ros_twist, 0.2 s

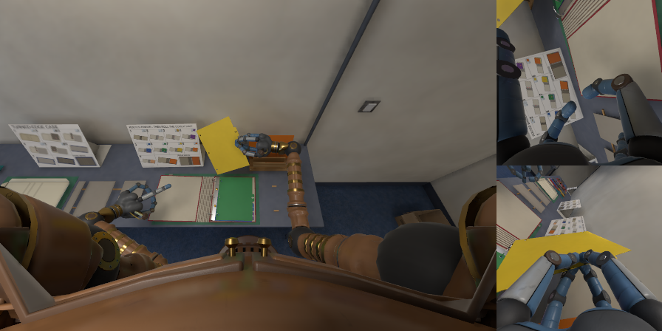R 643 53 301, 24 96 -12, 96 -22 15, 0, tips 0 -10 178, 10 0 178, -1 10 178, -10 0 178. L 406 508 166, 65 -30 -70, -74 -44 -51, 24, tips 0 22 162, 143 0 160, 0 -22 163, -146 0 158. Base. Head 0 60. Camera 101 2 1011, 49 0 -87, 0 -100 0

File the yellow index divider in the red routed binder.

right_twist: {linear: {x: -0.181, y: -0.040, z: -0.114}, angular: {x: 0.10, y: 0.58, z: -0.29}}
right_gripper: {position: 0.000}
right_thumb: {thumb_x: 0.000, thumb_y: 0.000, thumb_z: 0.000}
right_index: {index_x: 0.000, index_y: 0.000, index_z: 0.000}
right_middle: {middle_x: 0.000, middle_y: 0.000, middle_z: 0.000}
right_ring: {ring_x: 0.000, ring_y: 0.000, ring_z: 0.000}
left_twist: {linear: {x: 0.000, y: 0.000, z: 0.000}, angular: {x: 0.00, y: 0.00, z: 0.00}}
left_gripper: {position: 0.024}
left_thumb: {thumb_x: 0.000, thumb_y: 0.000, thumb_z: 0.000}
left_index: {index_x: 0.000, index_y: 0.000, index_z: 0.000}
left_middle: {middle_x: 0.000, middle_y: 0.000, middle_z: 0.000}
left_ring: {ring_x: 0.000, ring_y: 0.000, ring_z: 0.000}
cmd_vel: {linear: {x: 0.000, y: 0.000}, angular: {z: 0.00}}
head: {pan: 0.00, tilt: 0.00}
